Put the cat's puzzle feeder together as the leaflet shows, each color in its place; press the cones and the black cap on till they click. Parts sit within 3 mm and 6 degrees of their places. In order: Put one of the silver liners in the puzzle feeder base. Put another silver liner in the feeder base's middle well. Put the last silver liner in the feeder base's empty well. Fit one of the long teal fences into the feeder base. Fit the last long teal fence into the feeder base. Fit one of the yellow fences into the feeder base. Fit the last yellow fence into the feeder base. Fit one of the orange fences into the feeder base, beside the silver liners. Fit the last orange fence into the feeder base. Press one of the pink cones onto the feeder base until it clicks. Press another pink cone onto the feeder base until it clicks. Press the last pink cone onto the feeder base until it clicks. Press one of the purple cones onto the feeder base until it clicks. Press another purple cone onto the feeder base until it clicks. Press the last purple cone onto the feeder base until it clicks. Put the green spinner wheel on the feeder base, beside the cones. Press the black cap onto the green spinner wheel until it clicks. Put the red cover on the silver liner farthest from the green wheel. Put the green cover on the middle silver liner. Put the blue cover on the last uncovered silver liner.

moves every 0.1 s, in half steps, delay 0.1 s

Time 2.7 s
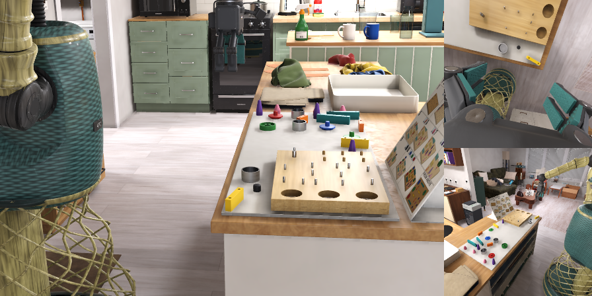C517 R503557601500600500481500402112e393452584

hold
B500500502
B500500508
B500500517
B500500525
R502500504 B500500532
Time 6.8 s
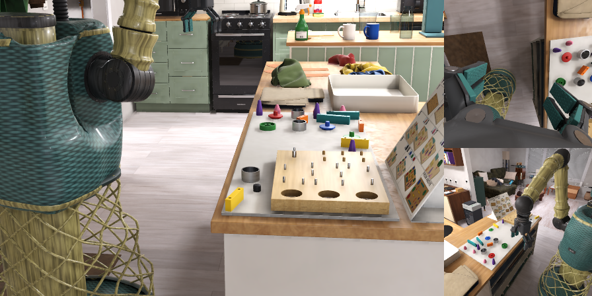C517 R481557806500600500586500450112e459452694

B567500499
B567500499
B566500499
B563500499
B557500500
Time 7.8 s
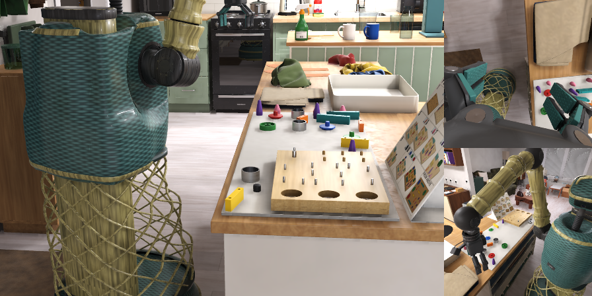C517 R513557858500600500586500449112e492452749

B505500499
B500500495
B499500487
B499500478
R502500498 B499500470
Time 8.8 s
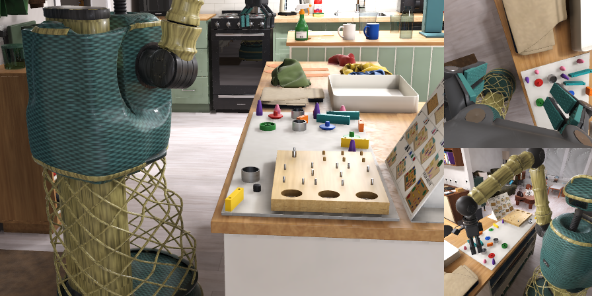C517 R534557834500600500574500433112e492452734

B499501429
B499501425
R494500500 B498501422
B498501420
B498501419
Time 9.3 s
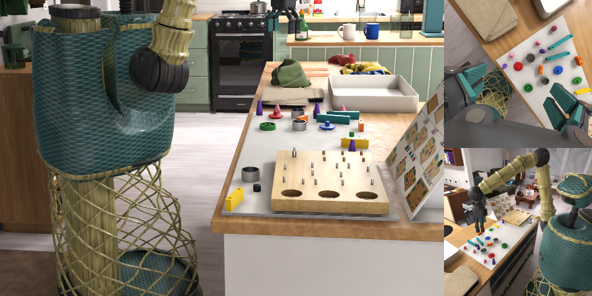C517 R556557788499600500550501413112e481451706

B498501419
B499501421
B499501423
B499501425
B499501428
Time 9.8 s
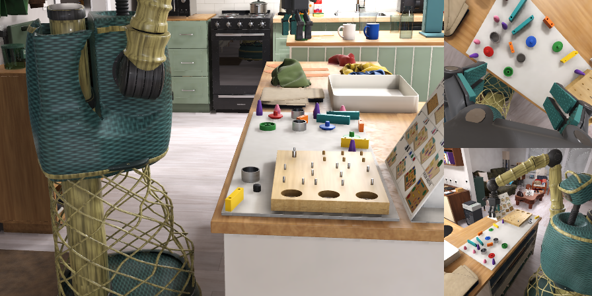C517 R560557745500600500524500403112e469451690

B499501432
B499501439
B499501445
R500500494 B499501451
B500501459
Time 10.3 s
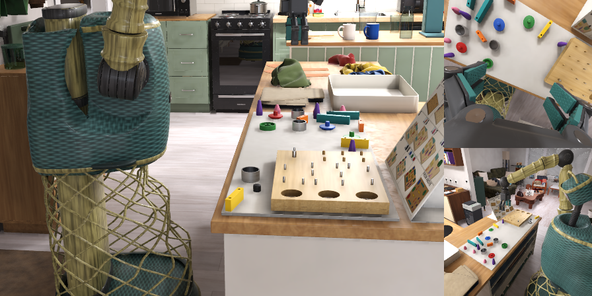C517 R555557707500600500499500400112e450451671

B500501466
B500501473
B501501483
R502500510 B501501492
R504502504
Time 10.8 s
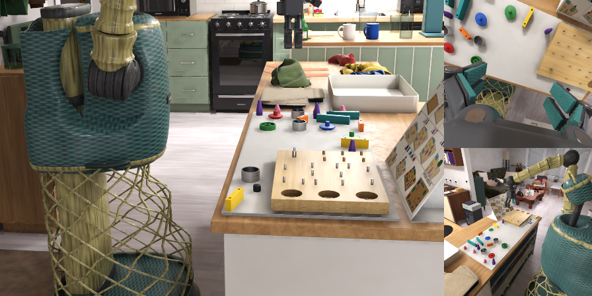C517 R551557693500600500490500400112e444452666

hold
hold
hold
hold
hold
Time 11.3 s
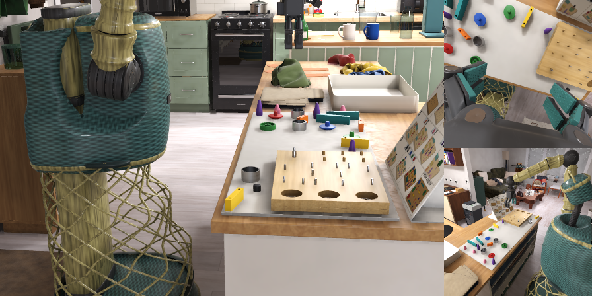C517 R551557693500600500490500400112e444452666

R500502502500498500460 B500500500
R500506506500498500460
R503518514500492500460
R507530526500486500474
R512546543500478500500
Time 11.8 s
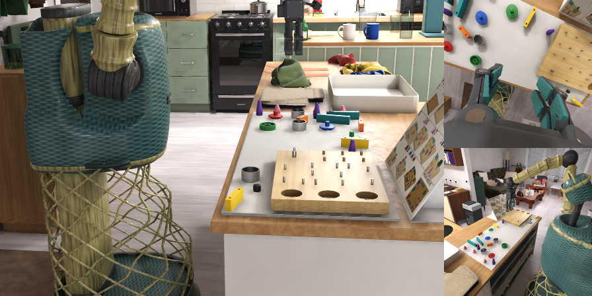C517 R552561696500600500496500400066e447452667

R514560557500470500500
R519578571500462500500
R521592581500456500500
R523600583500452500500
R520602585502450498500
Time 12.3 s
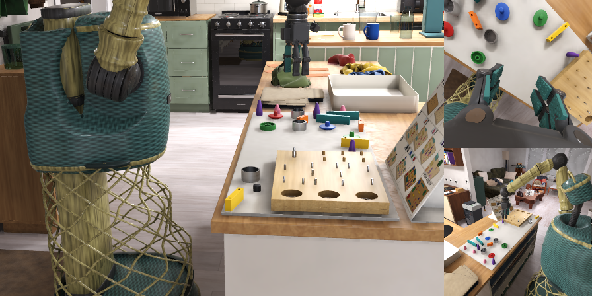C517 R557583715499600499533499406066e467459672

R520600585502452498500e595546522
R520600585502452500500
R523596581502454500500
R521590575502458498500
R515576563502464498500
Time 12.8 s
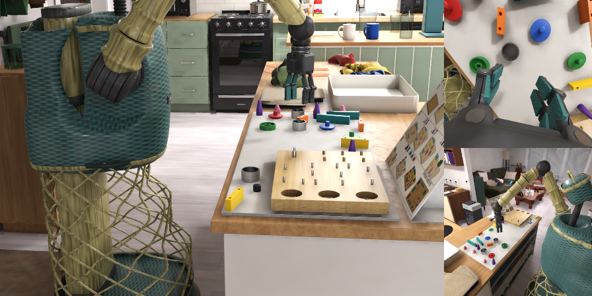C517 R563610737499600500570500429066e493473681

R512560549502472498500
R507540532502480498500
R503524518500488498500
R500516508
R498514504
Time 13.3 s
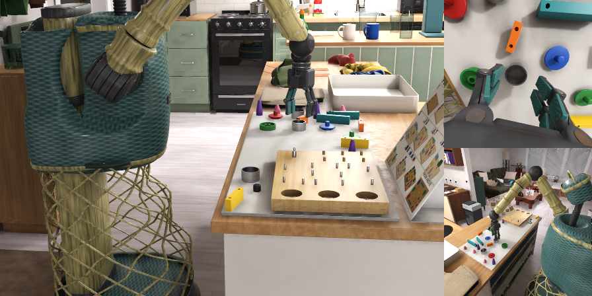C517 R565621745500600500581500441066e501480687

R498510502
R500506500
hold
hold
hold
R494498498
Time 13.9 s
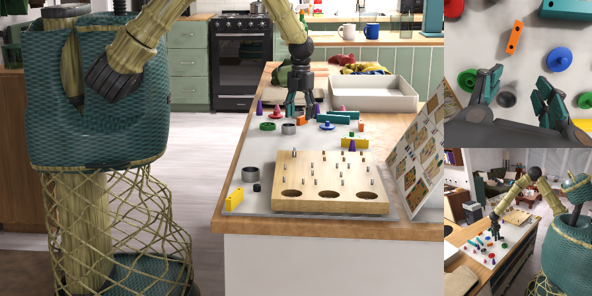C517 R564622746500600500581500441066e502480687

R488496492
R477498479
R467500469
R459500464
R459500466
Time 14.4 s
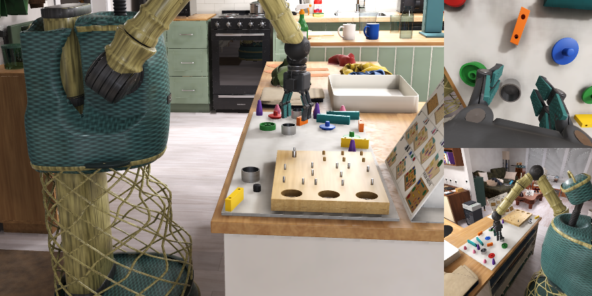C517 R559622740500600500581500441066e497476684

R471500475
R487500485
R496500494500500502500
hold
hold
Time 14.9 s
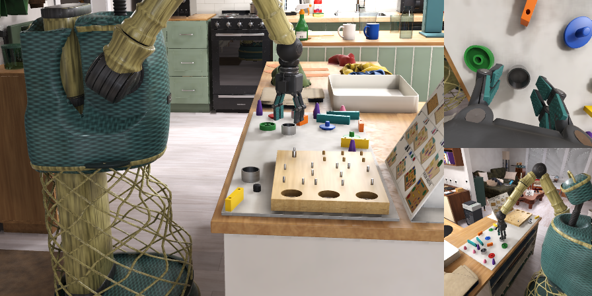C517 R553622736500600500581500441066e495475681

R498504498
R496512494
R496522494
R498526494
R500520498
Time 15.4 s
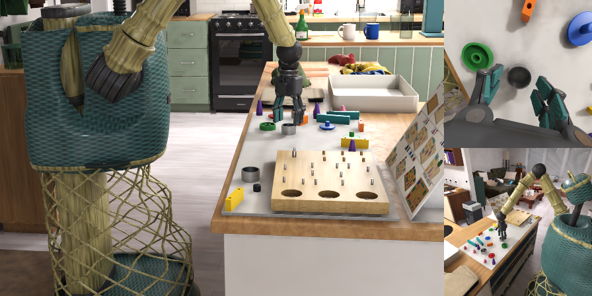C517 R553626734499600500581500441066e497476682

R500512500e508508494
Re504504494
hold
R500498500500500500460
R500500500500500500460
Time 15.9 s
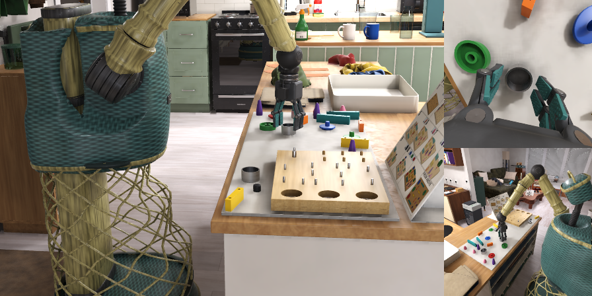C517 R553628734500600500581500441066e498477681

R500500500500500500460
R500500500500500500490
R500500500500500500490
R500500500500500500490
hold
R500494500
R500484500
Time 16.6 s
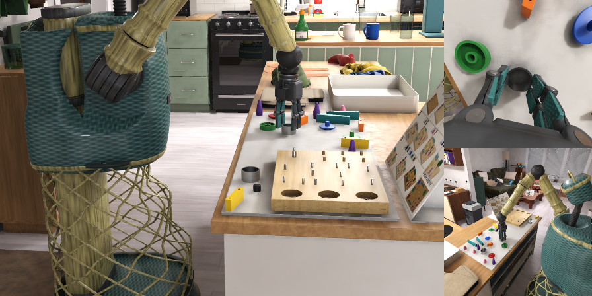C517 R553628734500600500581500441047e498477681

R500470502
R500462502
R498468500
R498478500
R500490500
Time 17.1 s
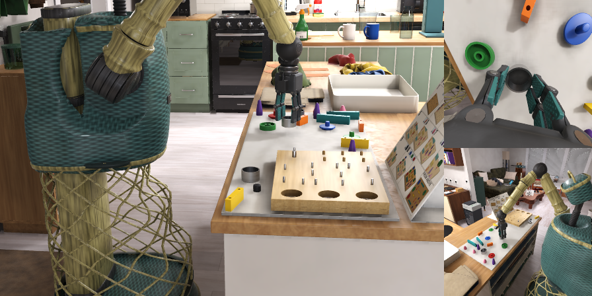C517 R553621734500600500581500441047e494474679

hold
R500500500
hold
hold
R500494496
R500486490
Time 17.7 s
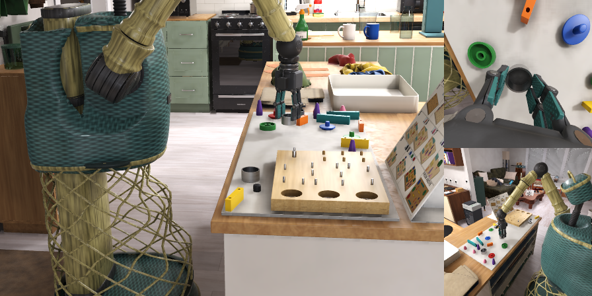C517 R553619734500600500581500441047e493473678

R499470478
R498458464500502500500
R495462438500506500500
R492474412500508500500
R491486392500508500500
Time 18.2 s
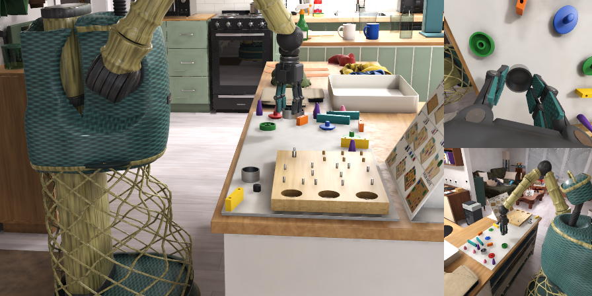C517 R552611722500600501579500439047e484469665

R491494378500510500500e463498418
R489502369498510502500e464502414
R488506365498510502500
R484506365498510500500
R482500365498512500500
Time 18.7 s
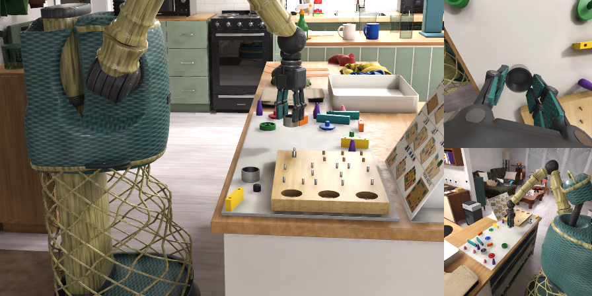C517 R549611688499600501573501432047e473469642

R484496363498512500500e447508424
R488496361498510500500e447512426
R488496361498510500500e449514432
R488496365496510500500e451516436
R490498367496512500500
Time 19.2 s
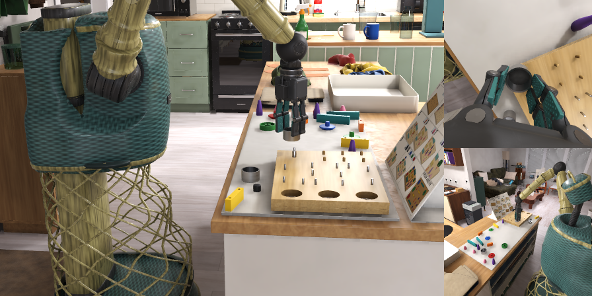C517 R545610650500600502566501425047e458473620

R492500368498512502500
R490500365498510502500
R490500365498510500500e456526448
R488494367496512500500e456526450
R487490369496512500500
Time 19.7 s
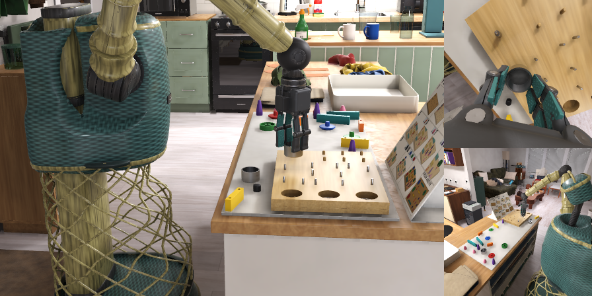C517 R542610617500600502559502419047e448479607

R489492373498510500500
R491496382498510500500
R490500398498508500500e483524471
R491504418496506502500e487522475
R494514446496504500500e499518484
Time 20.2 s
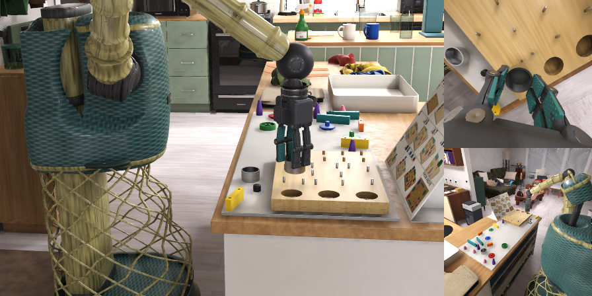C517 R539610582500600502551501414047e438488594

R497526470
R501532488
R500532496
R498522500
R498508502
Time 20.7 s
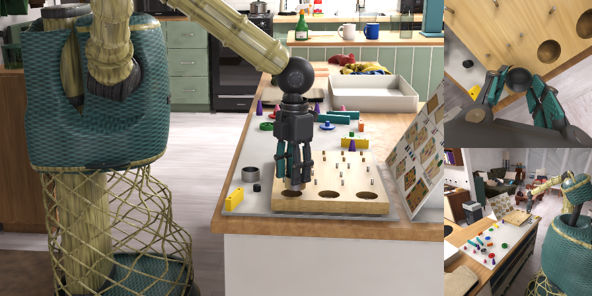C517 R538618575500600500549500413047e440492592

R500500504
hold
R500500502
hold
hold
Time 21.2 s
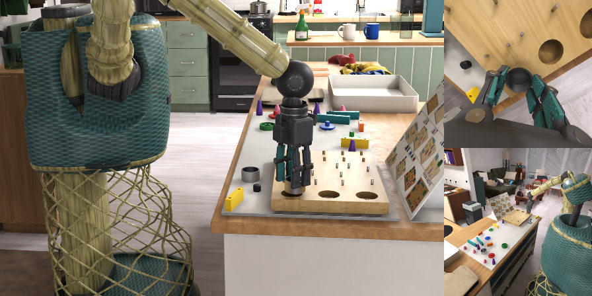C517 R538618576500600500549500413047e441492592

R494498502
R490498502500502500500
R490498500
R494502500
R498512500
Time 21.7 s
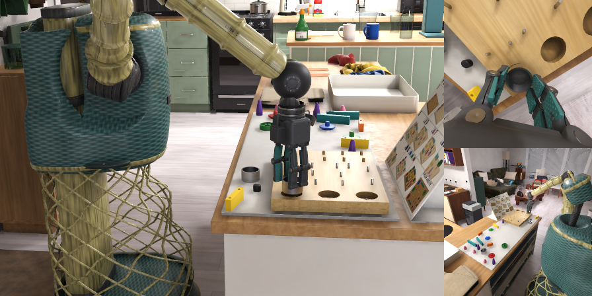C517 R536618576500600500549500413047e440491592

R500522500
R500524500
R500522500
R500514500e504508492
Re500506494
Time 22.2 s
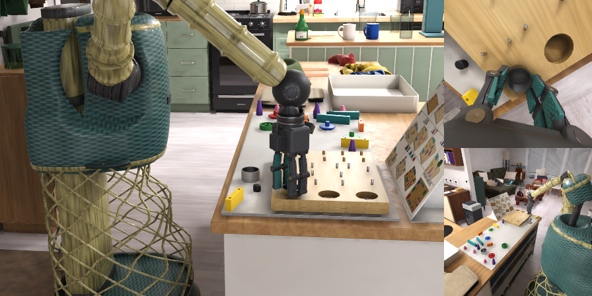C517 R536624575500600500549500413047e442493590

hold
hold
R500500500500500502514
R500500500500500500513
hold
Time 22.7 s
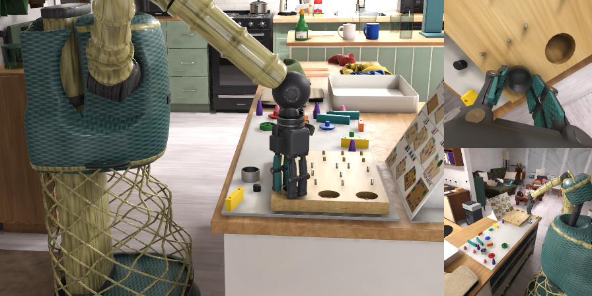C517 R536624575500600501549501413048e442494590

hold
R500494502
R500490502
R498478504
R496464510
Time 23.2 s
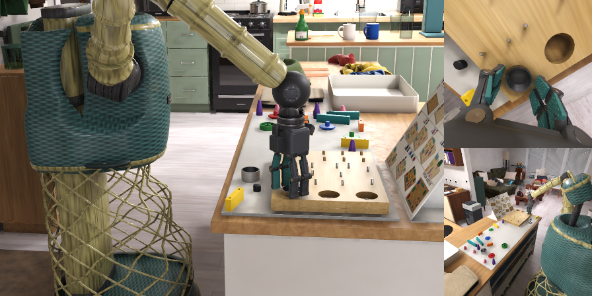C517 R536623575500600501549500413060e441493591

R489464524
R480476539
R469490561500500502506e483470523
R462498585e485464531
R456500604e486458541
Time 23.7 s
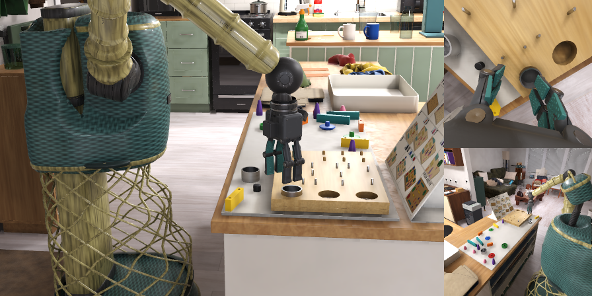C517 R531617586500600500549500413067e436484597

R453496612e488456548
R453498608e490458546
R458502596e496464542
R465506581e501472534
R473508563e503482524
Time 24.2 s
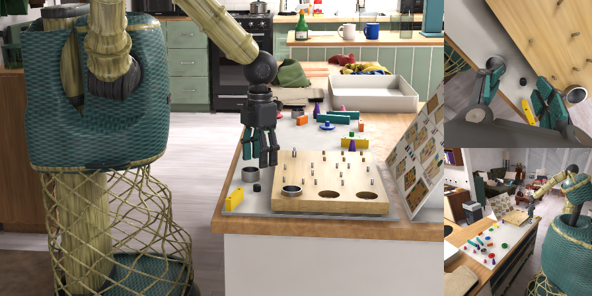C517 R519617614500600500549500413066e435473610

R482514543e509492514
R489522526e516500505
R493520514e514502501
R500510506e508502498
R500504502e504502498
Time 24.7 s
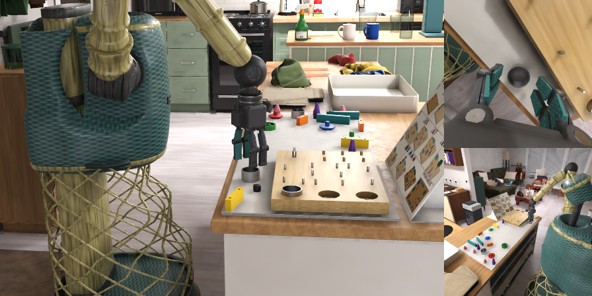C517 R515621623499600500549500413066e438472613

Re500502498
R500500500
hold
hold
hold
R502504500
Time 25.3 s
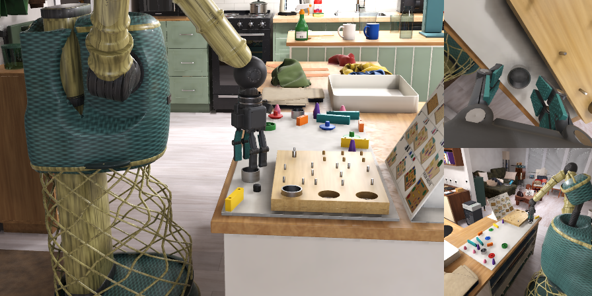C517 R515622623499600500549501413066e438472612

R504510498498498498500
R504522498
R502528500500500500500
R500522500
R500512500
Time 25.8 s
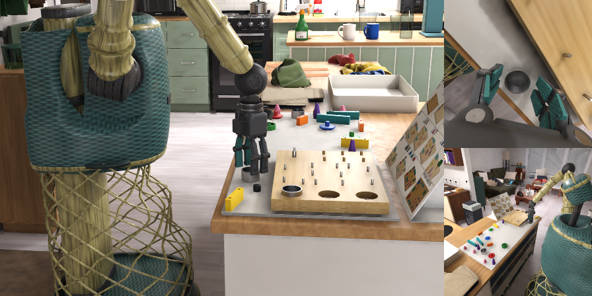C517 R516628622500600500549500413066e444474613

R500504502
hold
hold
R500500500500500500460
R500500502500500500460
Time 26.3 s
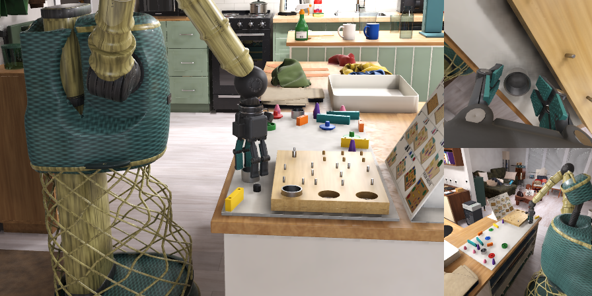C517 R516628622500600500549500413066e445474613

R500500502500500500460
R500500500500500500460
R500500500500500500490
R500500500500500500490
R500498500500500500490
R500492500
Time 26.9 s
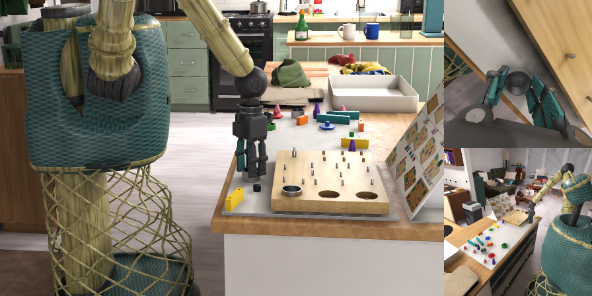C517 R516628622500600500549500413046e445474613

R498484500
R498470502
R500460502e464492496
R500466502
R502478502
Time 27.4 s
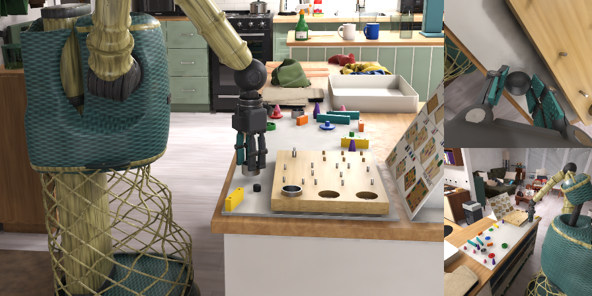C517 R516621622500600500549500413046e437472612

hold
hold
hold
R502492498
R504484496
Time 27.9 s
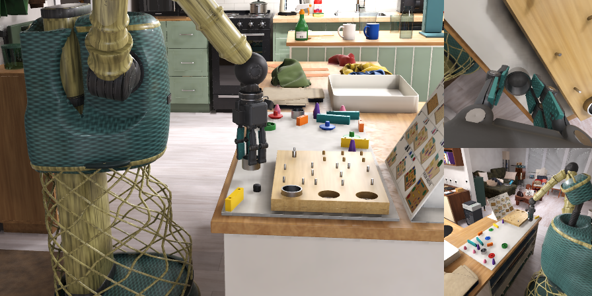C517 R516620623500600500549500413046e437472612

R513472487e493490514
R525466473e505482526
R542472456e514498507
R555486440e521520479
R569496421e532534463
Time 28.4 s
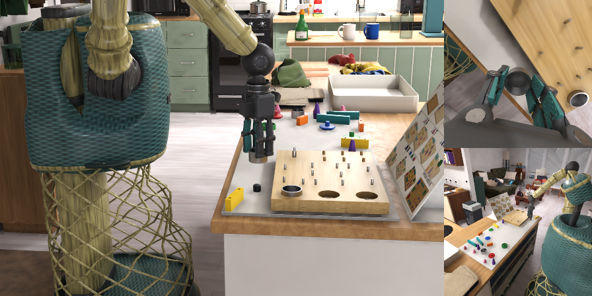C517 R523612615500600500549500413046e438472613

R580498409e540542456
R586496404e544548456
R586494402e546550460
R582496403e548550464
R576498413e549546470
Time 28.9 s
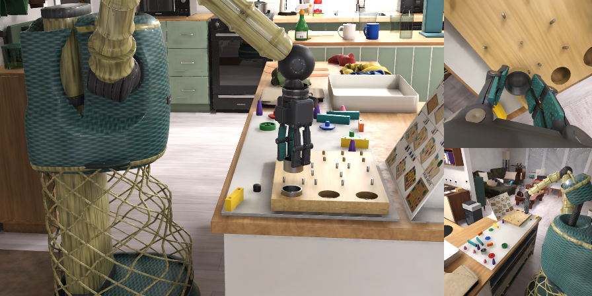C517 R545611589499600501549501413046e450485601

R563500433e543538478
R546502452
R529506471
R517512485
R508520494
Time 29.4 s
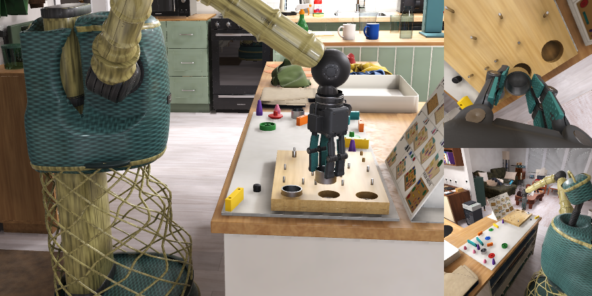C517 R559613574500600501549501413046e459493597

R504522498
R502516500
R500508502
hold
hold
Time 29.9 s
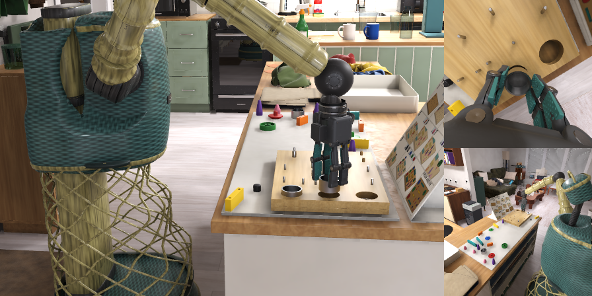C517 R560617573500600500549500413046e460495596

hold
hold
hold
R500496502
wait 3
R500504502
R498510502
